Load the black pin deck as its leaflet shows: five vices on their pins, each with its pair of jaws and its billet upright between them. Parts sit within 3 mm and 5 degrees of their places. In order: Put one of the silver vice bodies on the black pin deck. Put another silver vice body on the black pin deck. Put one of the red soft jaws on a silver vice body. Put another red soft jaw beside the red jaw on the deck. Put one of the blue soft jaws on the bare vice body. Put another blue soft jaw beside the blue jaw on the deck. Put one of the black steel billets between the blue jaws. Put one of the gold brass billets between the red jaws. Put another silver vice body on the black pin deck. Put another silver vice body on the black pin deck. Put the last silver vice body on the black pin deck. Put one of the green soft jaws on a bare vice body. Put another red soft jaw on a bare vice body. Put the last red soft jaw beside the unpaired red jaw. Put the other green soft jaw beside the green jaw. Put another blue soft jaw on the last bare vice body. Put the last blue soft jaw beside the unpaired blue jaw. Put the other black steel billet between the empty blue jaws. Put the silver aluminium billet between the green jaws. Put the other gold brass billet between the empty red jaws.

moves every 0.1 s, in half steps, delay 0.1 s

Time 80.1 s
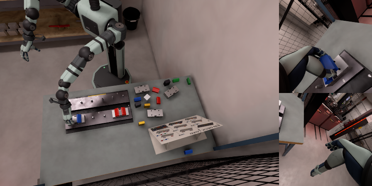C566 R335739418500600500444500417081t513490603i518589604m503590605r489590602e351661503 L398785322500600500481500598051t513493605i517430605m503430606r489437603e431713407

L502506504t500485499m500507499
Lt501476496i500513498m500509498
Lt503463491i500520497m501513497
L504498504t504457487i500524495m501515496
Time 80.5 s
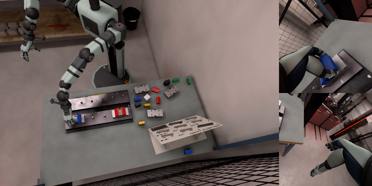C566 R335739419500600500444500417081t513490603i518589604m503590605r489590602e351661503 L398787322500600500481500598051t513493604i518430605m503430605r489437603e431716407

hold
Lt503463490i499522496m500514497
L504498504501500497500t502467492i499519497m500513497
L504500503502500495500t501474495i499516498m500511498
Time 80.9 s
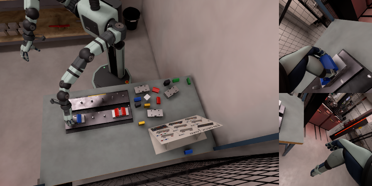C566 R335739418500600500444500417081t513490603i518589604m503590605r489590602e351661503 L398787322500600500481500598050t513492605i518430605m504430605r489437603e431716407

L502502504504502494500t501480497i499512499m500509498
L500504504502502495500t501485499i499509500m500507499
L501510506501500497500t501488499i500508500m500506499
L504514507502500499500
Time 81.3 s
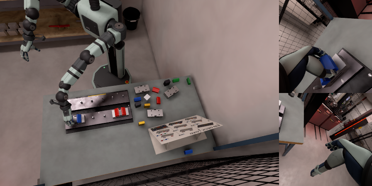C566 R335739418500600500444500417081t513490603i518589604m503590605r489590602e351661503 L398788322505600502482499598051t513493604i518430605m503430605r489437603e431721407

L504514504t501480498i500511499m500508499
L504514504t502470495i499517498m500511498
L505508506t503459488i499524495m500515496
Lt503459488
